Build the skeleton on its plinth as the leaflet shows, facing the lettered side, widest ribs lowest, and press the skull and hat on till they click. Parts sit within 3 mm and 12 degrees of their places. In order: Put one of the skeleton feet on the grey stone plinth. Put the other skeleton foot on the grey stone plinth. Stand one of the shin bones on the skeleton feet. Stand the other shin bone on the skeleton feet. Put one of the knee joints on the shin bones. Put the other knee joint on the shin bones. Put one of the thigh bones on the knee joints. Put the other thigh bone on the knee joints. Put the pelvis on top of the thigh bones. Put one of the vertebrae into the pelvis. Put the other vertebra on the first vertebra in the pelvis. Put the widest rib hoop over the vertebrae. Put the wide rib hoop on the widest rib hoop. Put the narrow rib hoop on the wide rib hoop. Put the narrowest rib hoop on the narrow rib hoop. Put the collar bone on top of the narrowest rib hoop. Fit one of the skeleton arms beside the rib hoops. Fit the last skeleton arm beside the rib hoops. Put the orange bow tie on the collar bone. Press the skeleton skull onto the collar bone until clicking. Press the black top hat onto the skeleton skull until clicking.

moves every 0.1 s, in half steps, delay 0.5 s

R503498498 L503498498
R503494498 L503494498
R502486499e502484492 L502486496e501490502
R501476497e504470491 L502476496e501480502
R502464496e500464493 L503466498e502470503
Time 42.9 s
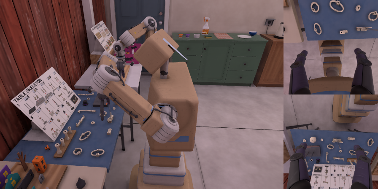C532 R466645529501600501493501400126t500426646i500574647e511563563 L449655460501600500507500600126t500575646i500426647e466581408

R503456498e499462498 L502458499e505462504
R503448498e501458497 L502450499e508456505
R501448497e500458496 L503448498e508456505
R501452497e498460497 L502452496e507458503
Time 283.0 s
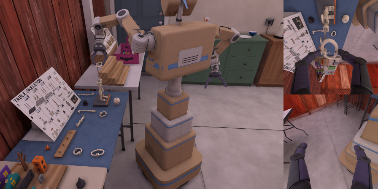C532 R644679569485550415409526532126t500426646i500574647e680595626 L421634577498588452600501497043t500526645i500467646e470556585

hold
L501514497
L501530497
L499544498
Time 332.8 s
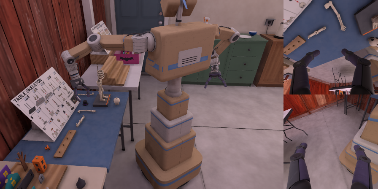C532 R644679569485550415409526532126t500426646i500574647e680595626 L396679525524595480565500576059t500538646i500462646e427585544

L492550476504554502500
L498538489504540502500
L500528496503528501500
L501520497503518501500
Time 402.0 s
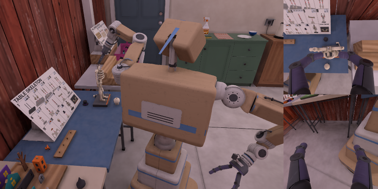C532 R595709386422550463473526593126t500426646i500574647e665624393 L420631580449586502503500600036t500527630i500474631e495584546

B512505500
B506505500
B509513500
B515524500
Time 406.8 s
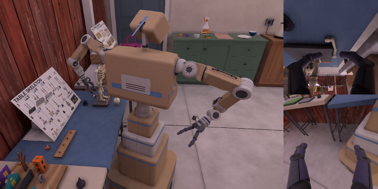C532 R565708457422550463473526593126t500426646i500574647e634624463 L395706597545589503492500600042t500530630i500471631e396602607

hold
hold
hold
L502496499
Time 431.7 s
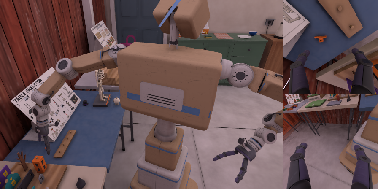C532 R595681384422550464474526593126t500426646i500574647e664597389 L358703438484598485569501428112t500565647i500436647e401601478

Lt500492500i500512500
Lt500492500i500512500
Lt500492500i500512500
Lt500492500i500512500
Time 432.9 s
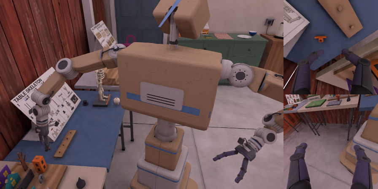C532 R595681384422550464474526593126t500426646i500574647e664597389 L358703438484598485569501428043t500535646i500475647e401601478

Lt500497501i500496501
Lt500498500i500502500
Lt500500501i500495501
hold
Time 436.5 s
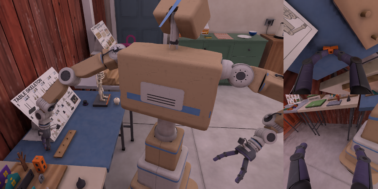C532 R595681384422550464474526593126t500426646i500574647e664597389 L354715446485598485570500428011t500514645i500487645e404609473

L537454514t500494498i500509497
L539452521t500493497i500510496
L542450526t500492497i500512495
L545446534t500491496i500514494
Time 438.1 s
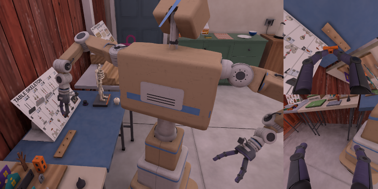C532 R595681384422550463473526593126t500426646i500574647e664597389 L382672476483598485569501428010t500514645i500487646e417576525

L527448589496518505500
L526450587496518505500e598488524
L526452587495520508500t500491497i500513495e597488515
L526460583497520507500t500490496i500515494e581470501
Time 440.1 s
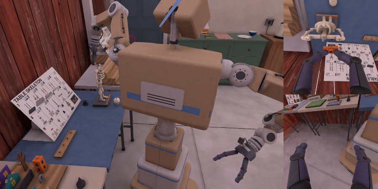C532 R595681384422550464474526593126t500426646i500574647e664597389 L411629572478598499504499400012t500515645i500486646e465539536

L499500498
hold
hold
hold
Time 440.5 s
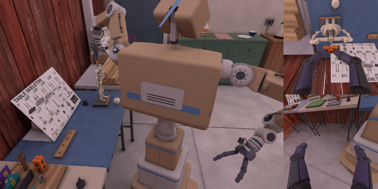C532 R595681384422550463474526593126t500426646i500574647e664597389 L412630577480598501496500400012t500515646i500487646e462539536

hold
L498498497
L497498495
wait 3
L507496496
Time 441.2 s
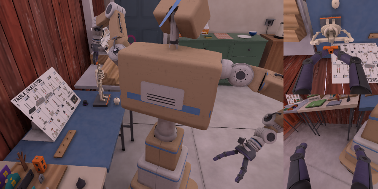C532 R595681384422550463474526593126t500426646i500574647e664597389 L412631578480598501495500400012t500515646i500487646e462539536

L510496494499498503500
L511498495
L510500496498498501500
L505502497
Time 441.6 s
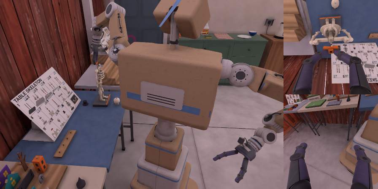C532 R595681384422550463474526593126t500426646i500574647e664597389 L412631577480598501495500400012t500515646i500487646e462539536

L501504497
hold
L499502498
L499502498
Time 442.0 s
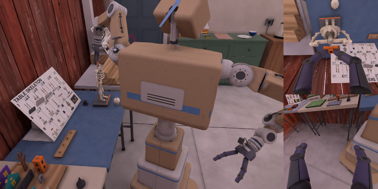C532 R595681384422550463473526593126t500426646i500574647e664597389 L414631577479598501496500400012t500515646i500487646e464539536

L499504498
L499504498
L501506497
L501506497
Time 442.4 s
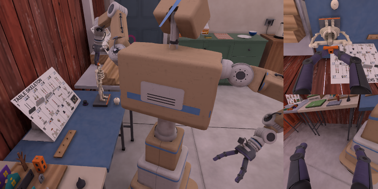C532 R595681384422550463474526593126t500426646i500574647e664597389 L415632576479598500496499400012t500515646i500487646e465539536

L498504497
hold
hold
hold
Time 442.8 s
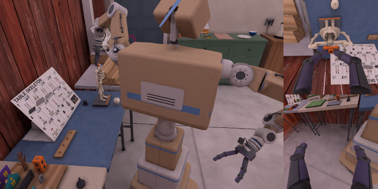C532 R595681384422550463474526593126t500426646i500574647e664597389 L415634576479598500496499400012t500515646i500487646e465540537

L499510498502498499500
L500520500
L499520498
L498516497501500497500
L499512498
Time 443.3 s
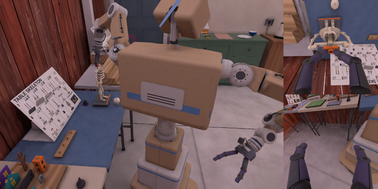C532 R595681384422550463474526593126t500426646i500574647e664597389 L415634576479598500496499400012t500515646i500487646e465540537

L499506498500500500500
L499502498
hold
Lt500495498i500508497
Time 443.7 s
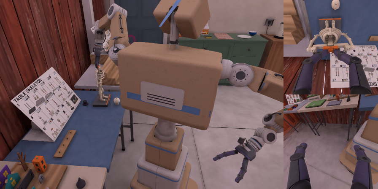C532 R595681384422550463474526593126t500426646i500574647e664597389 L415638577479598501497500400012t500515646i500487646e464542538

Lt500493497i500509496
Lt500492497i500511495
Lt500491497i500513495
Lt500493498i500510496
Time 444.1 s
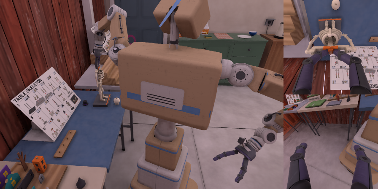C532 R595681384422550463474526593126t500426646i500574647e664597389 L415640577480598500497500400012t500515646i500487646e463543539

Lt500498499i500504499
Lt500501500i500499500
Lt500504500i500497500
Lt500505500i500495500
Lt500504500
hold
Lt500502500
L499496498i500498500
L499486498500504500500
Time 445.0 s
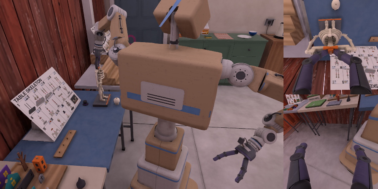C532 R595681384422550463474526593126t500426646i500574647e664597389 L415640576480598500497500400014t500516646i500485646e463543539

L501474497500512500500
L510466494502530499500i500499501
L523462488501548497500
L542466483499562498500
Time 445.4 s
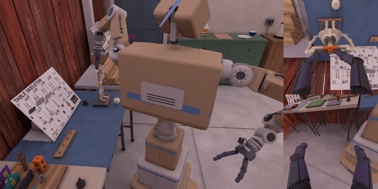C532 R595681384422550463474526593126t500426646i500574647e664597389 L415640576480598500497500400021t500520645i500482646e463543539

L556476479498570497500
L563492480497576495500t500500501
L559512482497576495500
L550530483496576498500
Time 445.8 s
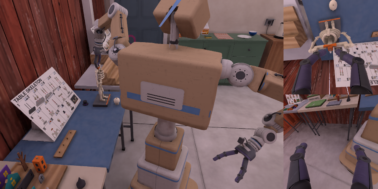C532 R595681384422550463473526593126t500426646i500574647e664597389 L417634576481598505475501403024t500521645i500480646e467539536

L545544486496576498500
L540554489495576496500
L536562489493578497500
L529568489494576499500e497546530
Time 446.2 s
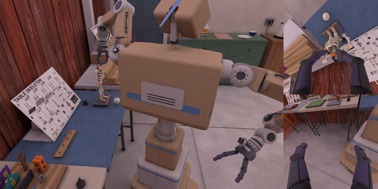C532 R595681384422550463473526593126t500426646i500574647e664597389 L429632572488599512433500426024t500521646i500480647e475535533

L524574490494578499500
L518576491494576499500
L514582492496576500500
L512586493497576502500
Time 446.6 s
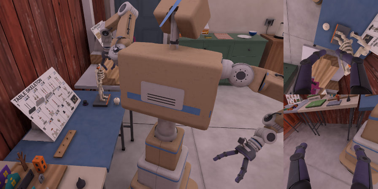C532 R595681384422550463473526593126t500426646i500574647e664597389 L439642570497599513403500475024t500521646i500480647e480540536

L511590491495576503500
L505588490496574505500
L504586491498572504500
L503574493499562503500
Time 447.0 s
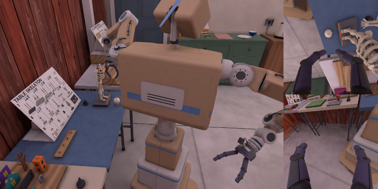C532 R595681384422550464474526593126t500426646i500574647e664597389 L444661569504600508408501539024t500521646i500480647e480556545

L500560496499550503500
L501546497499540503500
L501534497499532503500
L501520497501524502500
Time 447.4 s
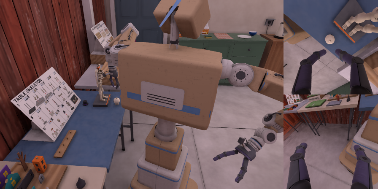C532 R595681384422550464474526593126t500426646i500574647e664597389 L446679568504600502438501579024t500521646i500480647e481570549

L499512498501516502500
L499508498501508502500
L499506498501504502500
L499502498500502500500
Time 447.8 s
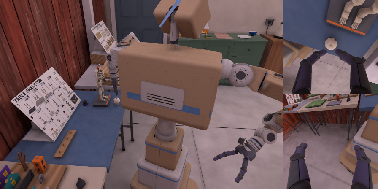C532 R595681384422550463474526593126t500426646i500574647e664597389 L447692567502600499471502596024t500521646i500480647e482585550

hold
hold
Lt500511500i500489500
Lt500522500i500478500
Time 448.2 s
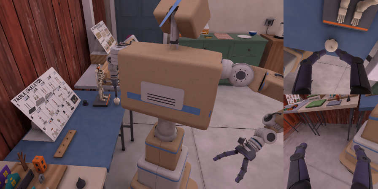C532 R595681384422550463474526593126t500426646i500574647e664597389 L447696567501600499481501598024t500521646i500480647e483589549

hold
hold
hold
hold
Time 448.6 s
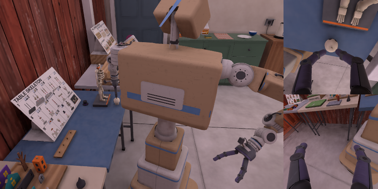C532 R595681384422550463474526593126t500426646i500574647e664597389 L447696567501600499482501598028t500523647i500478647e483589549

L498502501500498500500
L498510501500494500500
L499514498502486499500e499514498
L500514500503480501500e503522498
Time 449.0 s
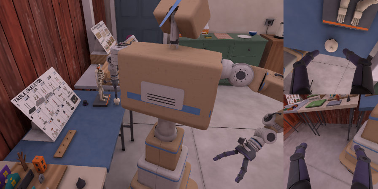C532 R595681384422550463474526593126t500426646i500574647e664597389 L447696567501600499482501598066t500542646i500459647e483589549

L500516500501480502500e507526496
L499520498500482500500e500526496
L500526500502486499500e497530495
L500530500e500538493
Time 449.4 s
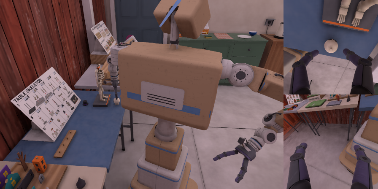C532 R595681384422550463474526593126t500426646i500574647e664597389 L447698567501600499476501597067t500543646i500458647e482591549

L500530500e502536492
R499498498 L499522498
L499516498
L499510498
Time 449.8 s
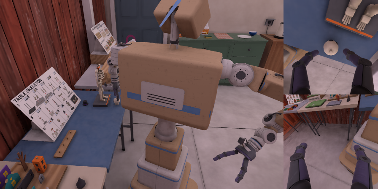C532 R595681384422550463474526593126t500426646i500574647e664597389 L447703567501600500463500593067t500543646i500458647e483597548

L499506498e500516496
hold
hold
L497498499
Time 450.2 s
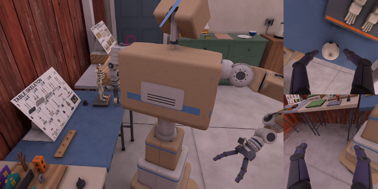C532 R595681384422550463473526593126t500426646i500574647e664597389 L447708567501600500463500593067t500543646i500458647e483602547

hold
hold
L497496499t500495500i500505500
L496496498
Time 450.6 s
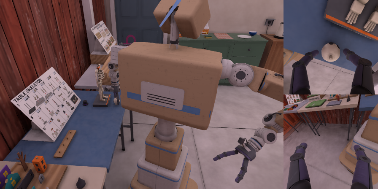C532 R595682384422550463474526593126t500426646i500574647e664597389 L448710567501600500463500593067t500543646i500458647e483604546

Lt500495500i500505500
Lt500495500i500505500
Lt500495500i500505500
Lt500495500i500505500
Lt500494500i500505500
Lt500494500i500505500
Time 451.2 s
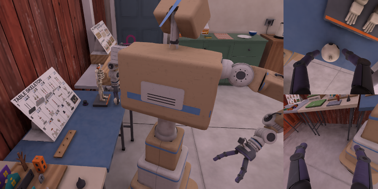C532 R595682384422550463474526593126t500426646i500574647e664597389 L447709567501600500463500593059t500538646i500463647e482604546

Lt500497499i500504499
Lt500491497i500515496
L499494498t500484495i500525493
L499482498t500482495i500527492
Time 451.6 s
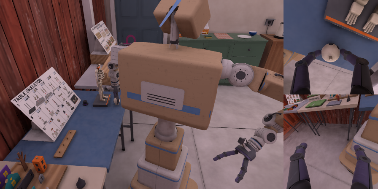C532 R595681384422550463474526593126t500426646i500574647e664597389 L447709567501600500463500593049t500533646i500467647e482604546

L502466499500504500500t500482495i500527492
L512450500500526500500t500481495
L522436501500550500500
L534428502498566501500
L543426504498574501500
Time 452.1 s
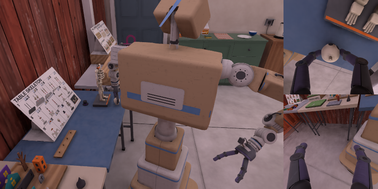C532 R595681384422550463474526593126t500426646i500574647e664597389 L447709567501600500463500593044t500530646i500469646e483604546

L541426505497576499500
L533428508499574498500e533458493
L521424511499574498500e521442496
L507422512498574501500e507428500
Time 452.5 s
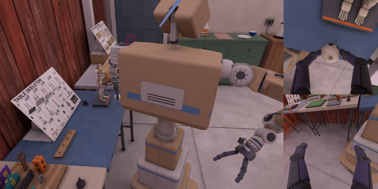C532 R595681384422550463473526593126t500426646i500574647e664597389 L451697568501600501488500599043t500530646i500470646e492596546

L496422512498574501500e494422501
L487424513499570498500e480426503
L478422514499570498500e475432501
L470424512498572501500e471436499
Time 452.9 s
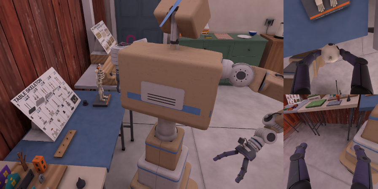C532 R595682384422550463473526593126t500426646i500574647e664597389 L459683569500600500537500593043t500530646i500470646e499590544

L462424512500574500500e464440499
L456424513500574500500e454442498
L451426512498574501500e447442495
L446426512498576501500e439444493
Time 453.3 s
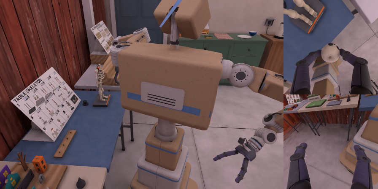C532 R595682384422550463473526593126t500426646i500574647e664597389 L460666572500600500581500559043t500530646i500470646e499574545

L438428510500578500500e436454493
L430430508500578500500e430458490
L420434505500576500500e422462488
L416438501500574500500e415468485
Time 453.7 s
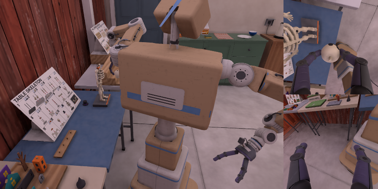C532 R595682384422550464474526593126t500426646i500574647e664597389 L451648575499600500600501501043t500530646i500470646e488557544

L418450497500566500500e418478483
L427462496500552500500e428490483
L440472495500536500500e439496486
L456482494500518500500
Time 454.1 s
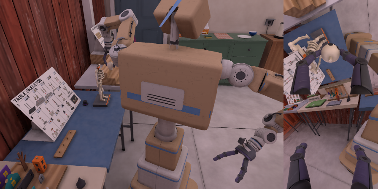C532 R595682384422550464474526593126t500426646i500574647e664597389 L439634576499600500588501452043t500530646i500470646e478549542

L469490496501506502500
L479496497
L489502497
L493504497
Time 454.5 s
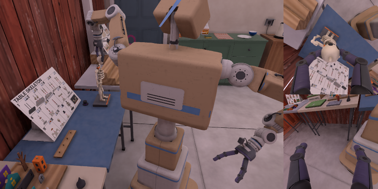C532 R595681384422550464474526593126t500426646i500574647e664597389 L421623576500600500554500416043t500530646i500470646e460544538

L498502497
hold
hold
hold
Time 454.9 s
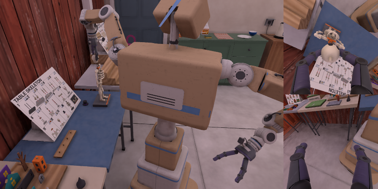C532 R595681384422550463474526593126t500426646i500574647e664597389 L414621576499600500547501412043t500530646i500470646e452544536

L507502500501502502500
L515508502
L514510503501502502500
L508512502
